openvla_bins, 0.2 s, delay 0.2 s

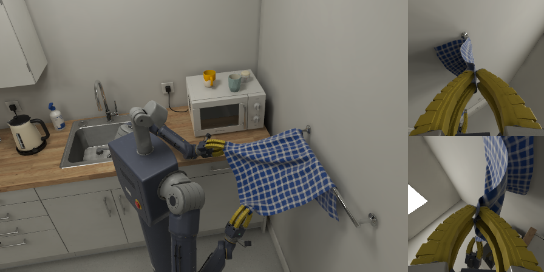R 204 334 1490, 44 -89 -13, 63 20 75, 0. L 116 55 1686, 83 -14 -54, -50 -63 -59, 1. Camera 2176, -5 -79 -61

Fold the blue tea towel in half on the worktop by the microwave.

104 109 152 123 118 122 1 102 110 150 127 123 120 1
